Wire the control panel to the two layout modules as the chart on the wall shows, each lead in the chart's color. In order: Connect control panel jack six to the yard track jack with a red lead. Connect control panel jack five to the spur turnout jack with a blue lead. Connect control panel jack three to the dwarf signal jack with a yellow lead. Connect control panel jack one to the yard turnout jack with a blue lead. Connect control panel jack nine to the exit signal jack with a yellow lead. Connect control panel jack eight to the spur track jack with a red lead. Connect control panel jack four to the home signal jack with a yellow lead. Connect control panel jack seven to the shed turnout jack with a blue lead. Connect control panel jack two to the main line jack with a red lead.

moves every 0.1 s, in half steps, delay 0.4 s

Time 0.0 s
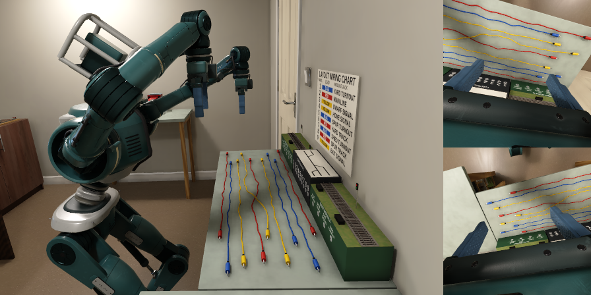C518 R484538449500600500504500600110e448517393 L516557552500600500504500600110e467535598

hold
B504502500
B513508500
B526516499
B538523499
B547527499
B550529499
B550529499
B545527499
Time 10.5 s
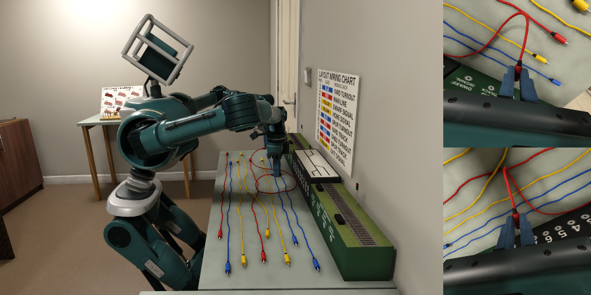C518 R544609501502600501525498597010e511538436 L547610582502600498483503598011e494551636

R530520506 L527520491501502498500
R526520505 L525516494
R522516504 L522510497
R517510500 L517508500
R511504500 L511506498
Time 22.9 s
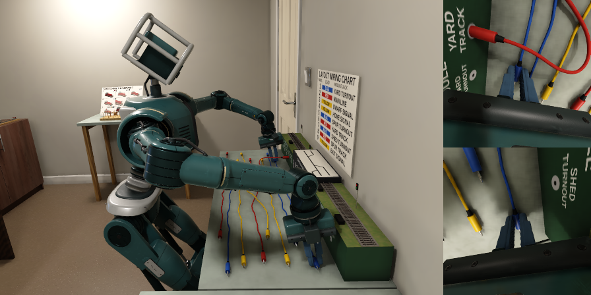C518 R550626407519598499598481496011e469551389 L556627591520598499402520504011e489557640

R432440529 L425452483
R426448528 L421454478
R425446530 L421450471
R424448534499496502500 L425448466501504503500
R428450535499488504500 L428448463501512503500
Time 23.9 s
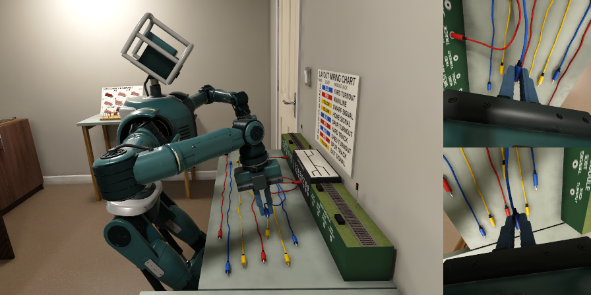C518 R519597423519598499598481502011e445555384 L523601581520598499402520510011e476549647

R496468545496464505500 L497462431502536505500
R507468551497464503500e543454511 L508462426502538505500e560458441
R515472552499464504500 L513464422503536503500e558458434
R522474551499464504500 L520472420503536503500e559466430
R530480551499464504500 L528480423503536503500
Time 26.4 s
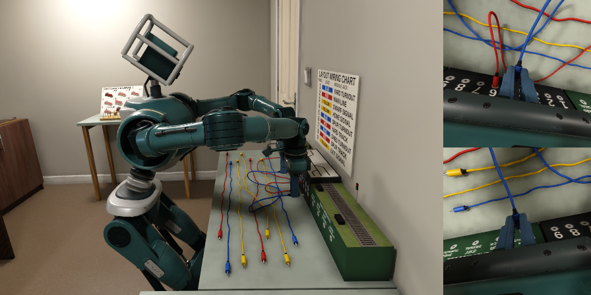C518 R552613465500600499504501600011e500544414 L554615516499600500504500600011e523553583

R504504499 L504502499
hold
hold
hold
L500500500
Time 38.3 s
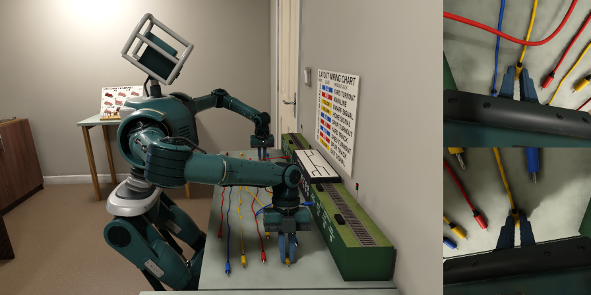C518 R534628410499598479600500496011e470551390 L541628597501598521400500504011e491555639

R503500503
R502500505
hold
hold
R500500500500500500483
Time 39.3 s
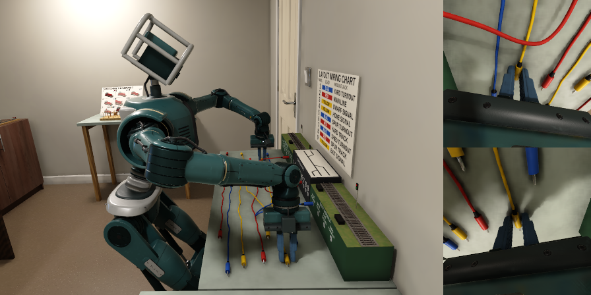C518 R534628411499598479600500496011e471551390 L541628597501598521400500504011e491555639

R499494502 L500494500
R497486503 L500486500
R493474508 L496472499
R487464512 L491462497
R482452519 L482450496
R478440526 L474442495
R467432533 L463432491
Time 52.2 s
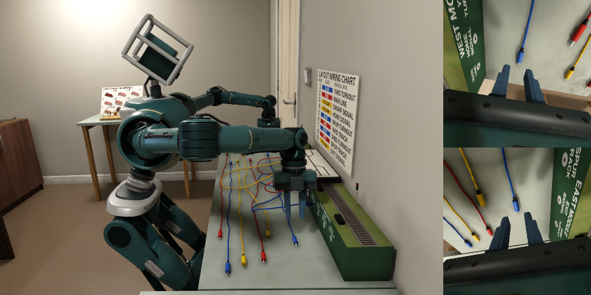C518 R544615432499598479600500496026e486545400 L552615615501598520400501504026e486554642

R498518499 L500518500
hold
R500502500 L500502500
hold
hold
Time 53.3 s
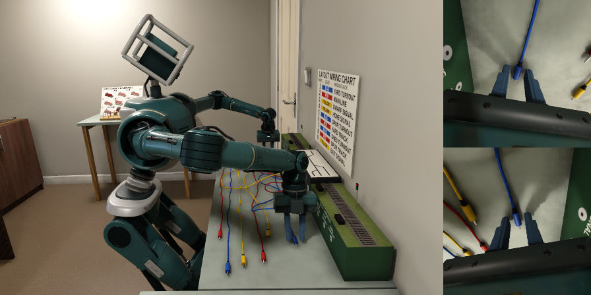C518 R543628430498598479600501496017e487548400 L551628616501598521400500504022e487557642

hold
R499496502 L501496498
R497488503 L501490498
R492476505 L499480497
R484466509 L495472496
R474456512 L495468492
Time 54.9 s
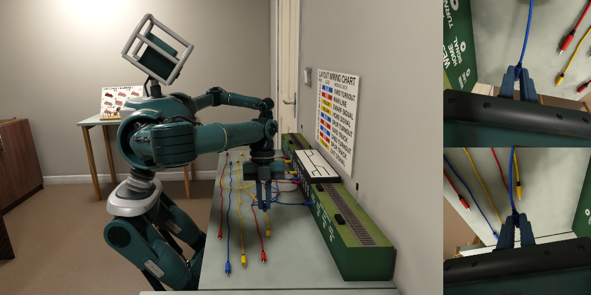C518 R519602438499598480600500496010e471542392 L547613610501598521400500504011e486553642

R457436561502472501500 L493484483498528499500
R470440572503468499500 L495488483498532499500
R481442580503468499500 L495490485498532499500
R492446586504470499500e540436553 L496492488498528499500
R500452589504472499500e540438559 L498494489499526497500
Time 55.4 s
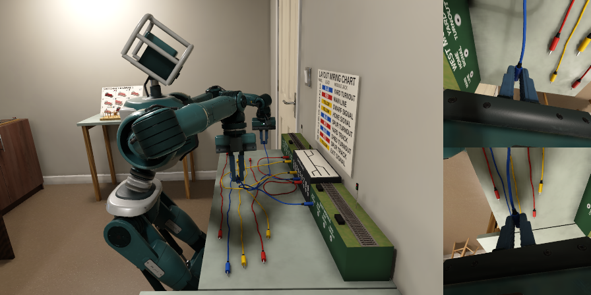C518 R504584449503598480600499508010e468534393 L545608605504598520401501516011e485552643

R509458593505474498500e546442568 L500494487499526497500
R516464595503474499500e548452573 L500496489498526499500
R523470596503476499500e550460578 L500496489498524499500e495496502
R529474596503476497500e548468579 L499498491498524499500e495496502
R537482598503474497500e547474581 L501498492498524499500
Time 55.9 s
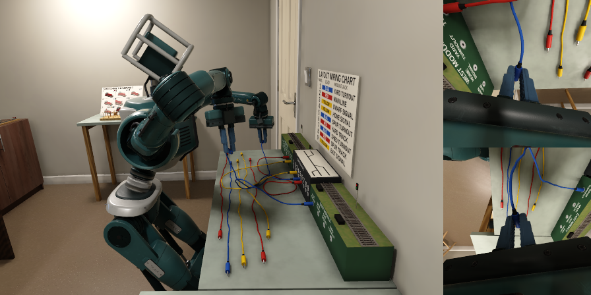C518 R502570471510598484594496534010e479518407 L544606601511598517409503542011e483552644

R541490598503474497500e545486580 L501502492498524499500
R546498591503476497500e543496575 L501502492498524499500
R548506584503476497500e541504570 L501500492498526499500
R552514585503474497500e538510571 L500500494501526498500
R557520589503474497500e537516573 L502500494501526498500
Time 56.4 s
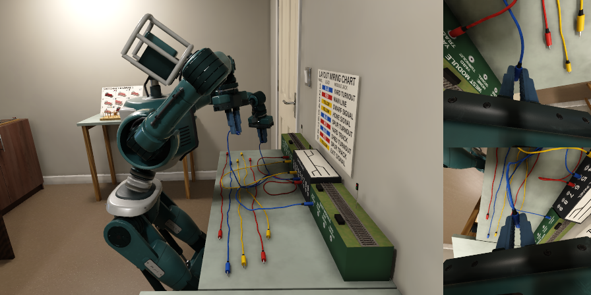C518 R510564498515598488583494555010e492510430 L544606599515598512421504562011e482551644

R560526588503474497500 L505502493498526499500
R559532583503472497500 L505504493498528499500
R559542577504470495500 L504504495498530499500
R558552568504466495500 L506504496498532499500
R554562558504464495500 L506506494498534499500
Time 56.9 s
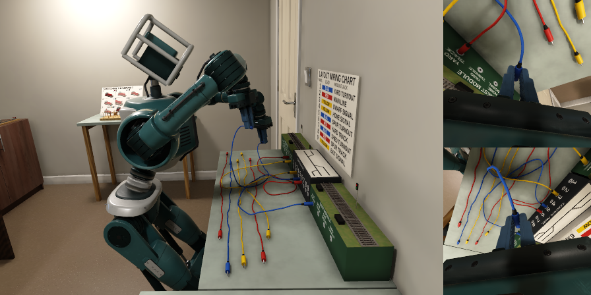C518 R524568521518598494568491573010e502513450 L545606597518598507439505579011e480552645

R549568546504464495500 L508506495499536497500
R543572535504464495500 L508506495499536497500
R535570526504464495500 L508508495499536497500
R530568522503464497500 L508508495498536499500
R525566520503464497500e514540503 L508510495498534499500
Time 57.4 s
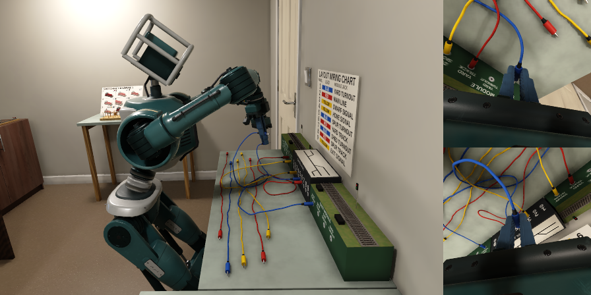C518 R538582539522598503542488590010e511525463 L546607595521598500466507594011e479553646

R520564516503468497500 L508510495498530499500
R517562511503474497500 L509510493498526499500
R519566505503486499500 L515516493498514499500
R520570503 L522524493e519496490
R527564501 L527532495
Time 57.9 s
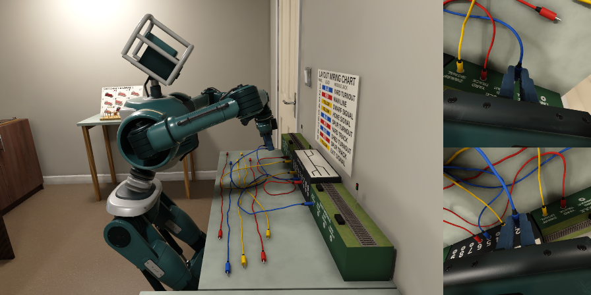C518 R545600545522597514510484598010e515537465 L548610594520598492497509600011e479555646

R533550502 L532534495501500498500
R538534501 L534530495
R538522501 L535518498
R534510500 L532508499
R528504499 L529504498
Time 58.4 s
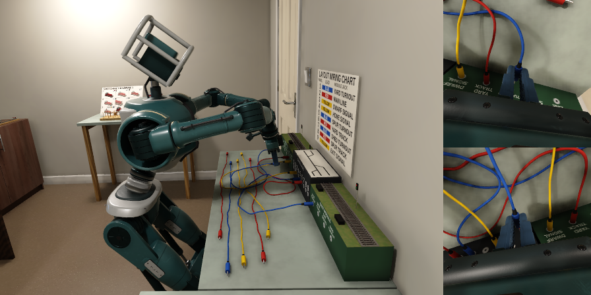C518 R552617546521597516504483598010e517548468 L555616592520597490504510599011e484555643

R519500501 L520502499
R513498500 L511500500
L506500500
hold
hold
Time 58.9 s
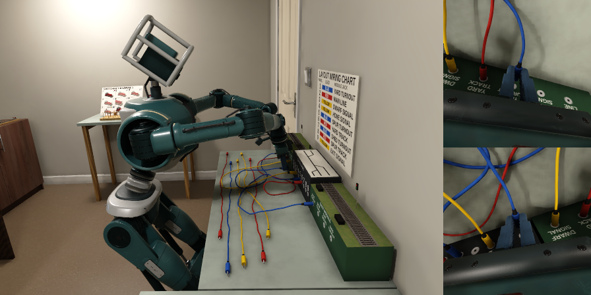C518 R560620546521596516504483598010e518552471 L562619592520597490504509599011e490556640

hold
hold
hold
R502498501
R504494501 L501500498
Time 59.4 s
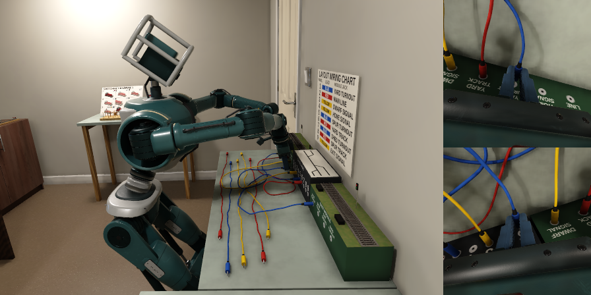C518 R561620546521596516504483598010e518552471 L563619592521597490504509599011e490556639

hold
R502498501
hold
hold
hold
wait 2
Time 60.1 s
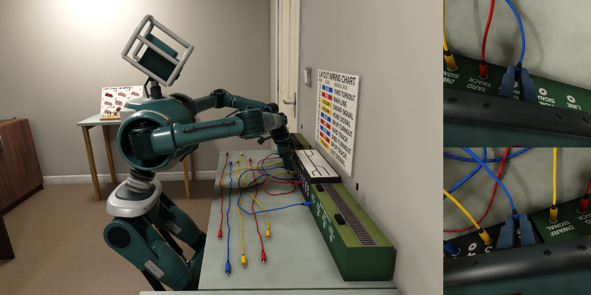C518 R562619546521596516504483598010e518552471 L563619591521597490504509599011e491556639

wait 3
R502500501 L502500501
R506500500 L504500499
R506500500 L506500500
R506500500 L506500500
L506502500
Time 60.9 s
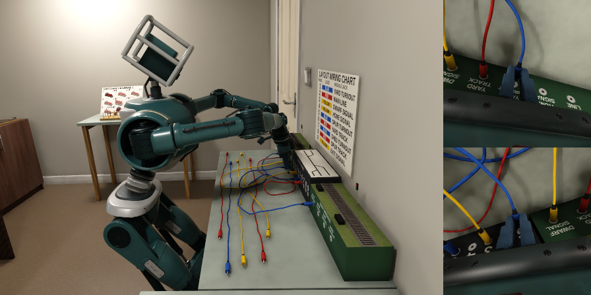C518 R562619546521596516504483598010e517552471 L564619592521597490504509599011e491556639

hold
hold
hold
hold
hold
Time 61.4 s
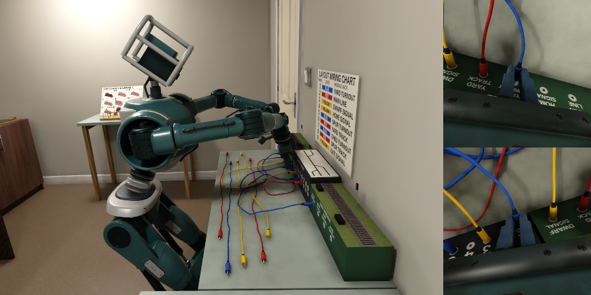C518 R563619547521596516504483598010e517553472 L565619591520597490504509599011e491556638

hold
hold
hold
hold
hold
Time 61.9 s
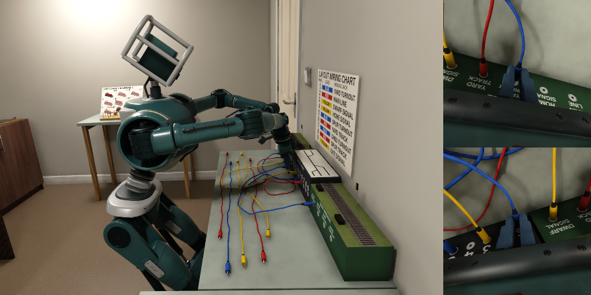C518 R563619547521596516504483598010e517553472 L565619591520597490504509599011e491556638

R507502498 L506502500
R513502500 L511502500
R515502499 L513504498
R513504498 L513506498
R515504499 L515506499
R517504500 L515506499
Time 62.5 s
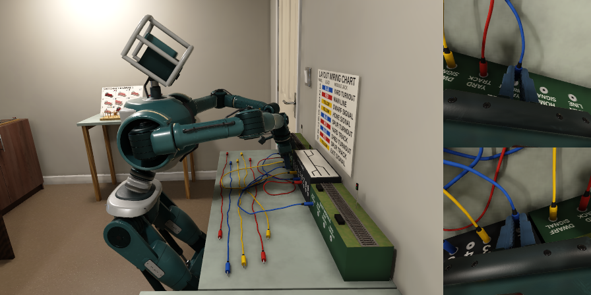C518 R563619547521596516504483598010e517553472 L565619591520597490504509599011e492556638

R517504500 L517506500
R517504500 L515506499
hold
hold
R508502501 L506504500
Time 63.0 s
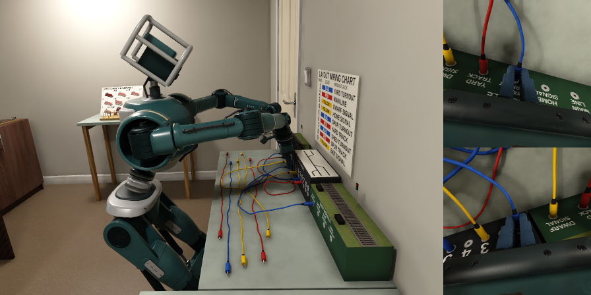C518 R565619546520597516504483598010e517554474 L567619591520597490504509600011e493556637

R504502501 L499502502
R502500501 L497502501
R499500502 L496502501
hold
hold
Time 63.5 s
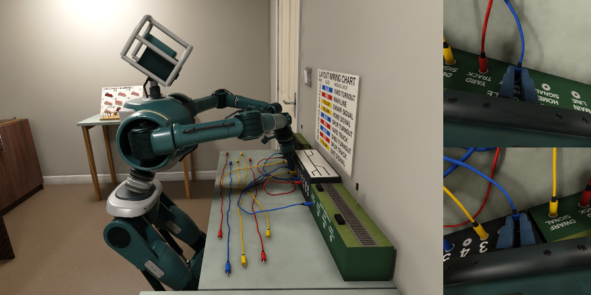C518 R565619546520597516504483598010e517554474 L567619591520597490504509599011e493556637

R499500502501500498514 L496500501501500503514
R499500502500500500509 L496500501501500503509
hold
L500500500
hold
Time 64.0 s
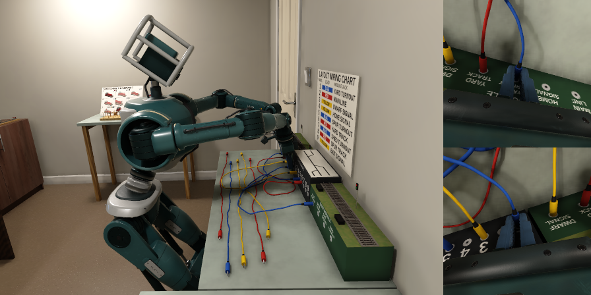C518 R565619546521596516504483598010e517553473 L567619591521597490504509599011e493556638

hold
R499492497 L497494501
R496482494 L495484502
R490466488 L490468503
R483454477 L485456507
R475446463 L471446511
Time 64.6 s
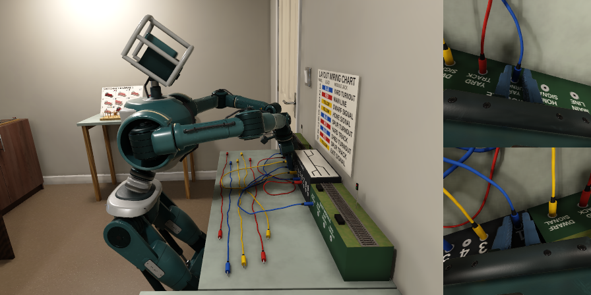C518 R565619547521597516504483598019e517553473 L566619592520597490504509600020e493556638

R469442450e495448437 L459440513
R463446438500508500500 L458444517500492500500
R463456427499516502500 L459456519500484500500
R469470423497526503500 L462470522501474503500
R473478422496534505500 L463474525501468503500
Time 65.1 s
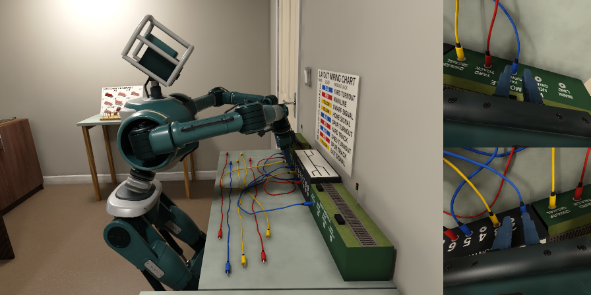C518 R560606539521596516504483598019e517544462 L560607594520597490504509600020e487552642

R471486415496538505500 L461480524501464503500
R467490409496538505505 L461484526501462503504
R467490403496538505500 L461488526501462503500
R470490402496538505500e464480429 L460492528501464503500
R468492401497538503500e459482430 L460494528501464503500
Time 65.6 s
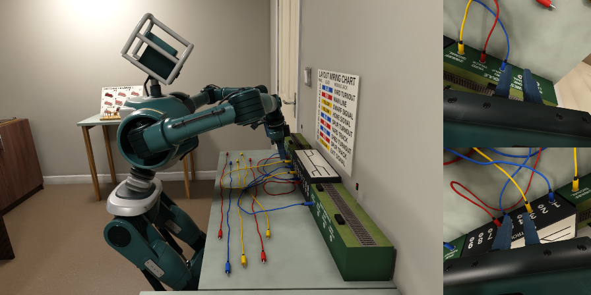C518 R551598518522597509529485595019e513534444 L549598600521598496479508597020e477551646

R466494400497540503500e455488430 L460496528504464501500
R469498397496540505500e453494430 L462500529504462501500
R473500399496538505500 L464504529501462503500
R473504403496538505500 L464508529501464503500
R474510412496538505500 L464510528501464503500
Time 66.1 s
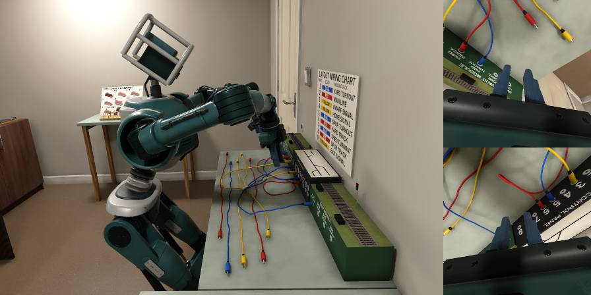C518 R542596492521598498561488579024e502530424 L539596607520598505447506585024e469553650

R474514418496536505500 L470512525501464503500
R474516420497536503504 L472516524501464503505
R475518427497538503500e462510463 L474518520501462503500
R478520437496538505500e470508472 L475518516501462503497
R485520448496538505497e479510482 L478520513504464501500
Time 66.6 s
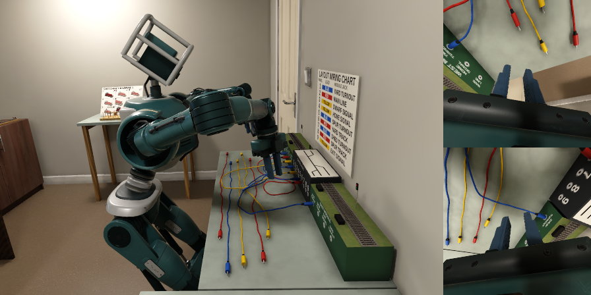C518 R535597467515598489584493553024e490532408 L529598615515598512421505562024e461556652

R487524455497538503500e485512484 L479522511504464501500
R486524461497538503500 L481522512501462503500
R484526467497538503500 L483524511501462503500
R487526472496538505500 L486526510501464503500
R488528474497536503500 L489526507502466501500
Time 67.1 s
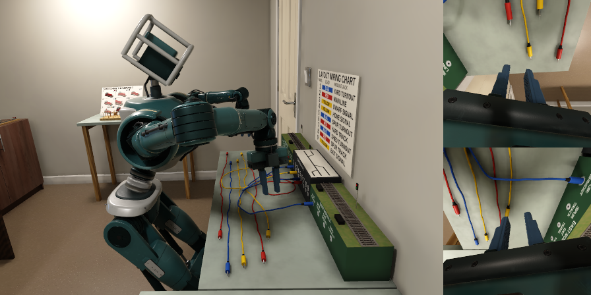C518 R530603450507598483598497520025e482535400 L523603619508598518405502531026e457557652

R488540474497526501500 L489538507502474501500
R489554477499514502500 L489550507500486500500
R493560483499506502500 L492558504500494500500
R498558487 L495560502
R501550492 L497552501
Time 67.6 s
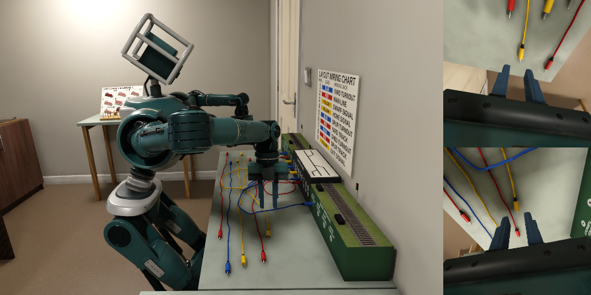C518 R526611442498598480599500488025e481539397 L519611622501598521400501500026e457558653

R501536498e504524499 L500540500
R500524500e503520499 L500528500
R500514500 L500518500
R500506500
hold
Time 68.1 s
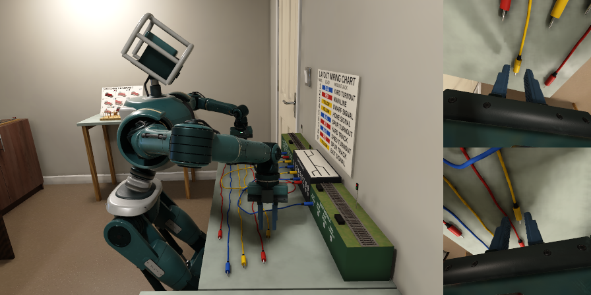C518 R526625439496598479599501485025e482546397 L518625622500598521400501497026e456560653

hold
hold
R501504498500500500492 L500504500500500500492
R501508496500500500474 L499508502500500500474
hold
L500502500
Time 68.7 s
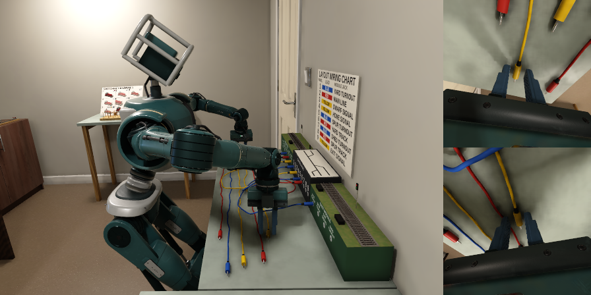C518 R525627439497598480599500486025e482547396 L518627622500598521400501497026e456560653

R500502500
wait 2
R499496502 L500496500
R499490502 L500490500
R499478504 L499478497
R494466504 L498466495
R488456504 L498454493
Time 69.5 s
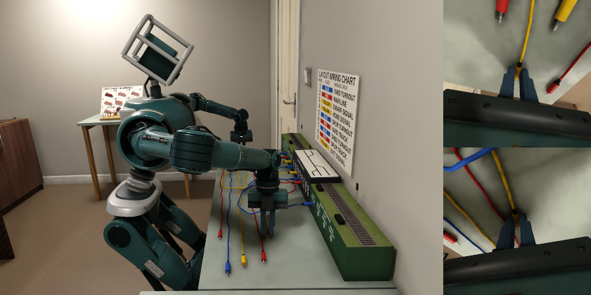C518 R526628439497598479599500486011e482548396 L518628623500598521400501497011e457560653

R482446504 L499444491
R476432506 L498432489
R470422506 L497422486
R461416507e469472491 L500416487
R457412508 L503412491
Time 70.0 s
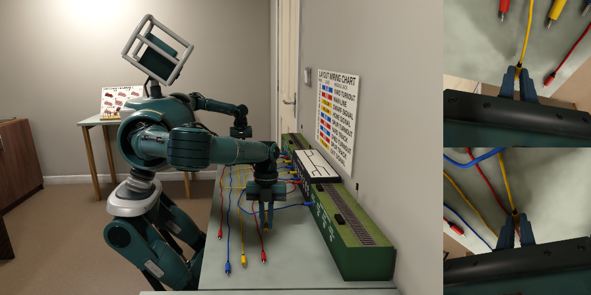C518 R524620440497598480599500486011e479545395 L517619621500598521400501497011e456560653

R457412506 L502410490
R462416505 L497414486e522478493
R471432502 L498432489e519476494
R480452501 L498452493
R487464502 L499464496e508480495
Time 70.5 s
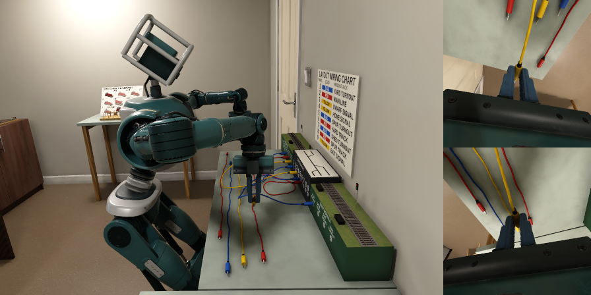C518 R514597442497598480599500486011e470539392 L517597618500598521400501497011e459556652

R487462502 L501464496e504472495
R485458501 L502458494e502462494
R478446501 L500446494e501450492
R473432499 L501434492e500440489
R467420497e478472503 L500422489e498428482
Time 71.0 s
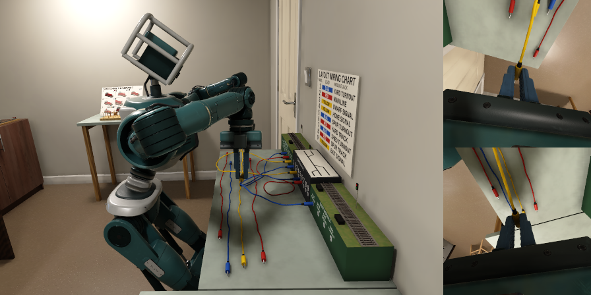C518 R508582442497598480599500486011e467535392 L517582616500598521400501497011e463550651

R465416496e472462507 L499412485e494418476
R467410497e458442515 L500406477e495412468
R471406498e442424526 L501404468500502500500e495412460
R480416497500488500500e440430529 L503418456498512499500e504428461
R493434495501474498500e453450523 L504436442499524497500e515450465
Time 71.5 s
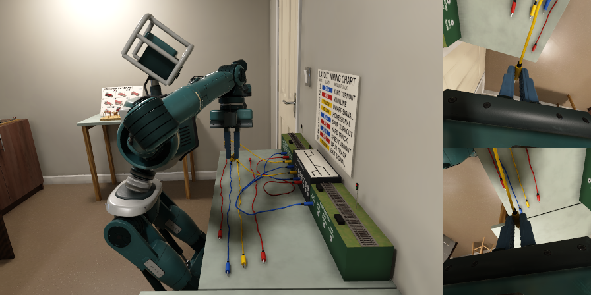C518 R501565442497598480599500486011e462529393 L517565613500598521400501497011e462533647

R508458495501466498500e478476513 L508460424499532497500e532468471
R521476495500464500500e498492506 L512476409496536499500e540472466
R530490494500466500500e513504498 L515490401496534499500e538466461
R532502495501470498500e524514492 L514500397497530497500e535462455
R535512498501472498500e529522489 L513510398497528497500e536466454
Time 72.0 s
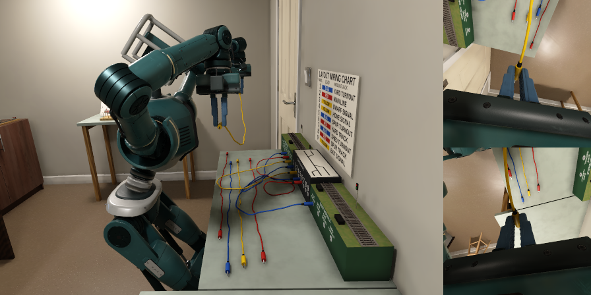C518 R496544441500598480600500498011e450514398 L517543602504598520400502509011e465516637

R536518500501474498500e528520493 L515518399496526499500e537470450
R538522501501474498500e520514497 L517524402496526499500e539474446
R535524502501476498500 L515530401496524499500e541478447
R535528502503476499500 L514534403497524497500e541484445
R535532504503476499500 L513538405497524497500e542486443
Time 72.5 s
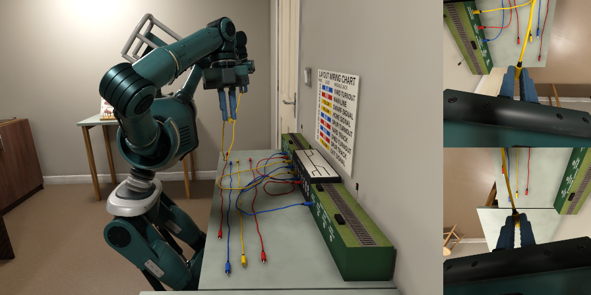C518 R504543440506598481596499527011e456517397 L521542575510598517407504537011e475506625

R534540506501476498500 L513542407496524499500e543492441
R533546510501476498500 L513546407496524499500e543496439
R532550512501474498500 L514550407497524497500e543502435
R532552512501474498500 L516552408497526497500e544506433
R530552511501474498500 L518554411496526499500e544512433
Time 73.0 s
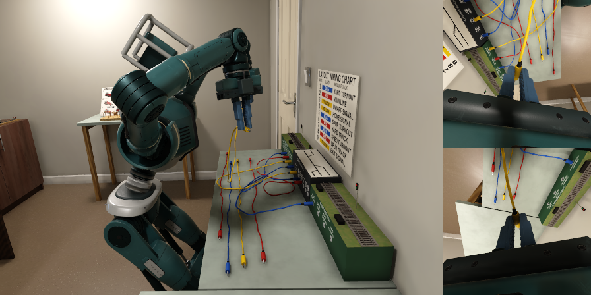C518 R514551441511598484587498548011e460520396 L525551549515598512418506557011e487502609

R531550509503474499500 L518554415496526499500e543516435
R531554507502472501500 L519556418497528497500e540520436
R531562507500470500500 L517560417497530497500
R531566503501468498500 L519564420497530497500
R532568499501466496500 L520568422497532497500
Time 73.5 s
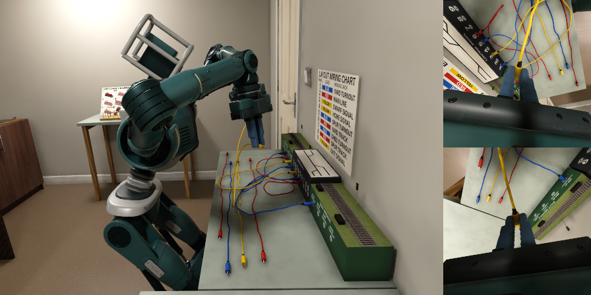C518 R522565444516598488573497568011e464525396 L529565524518598506434507574011e498504591

R532568493503464497500 L527570427497536497500
R530566488503464499500 L533568438497536497500
R527564484501464498500 L532566448495536496500e527544465
R526560482501464498500 L525564454495536496500
R524554481501464498500 L521558459497536497500
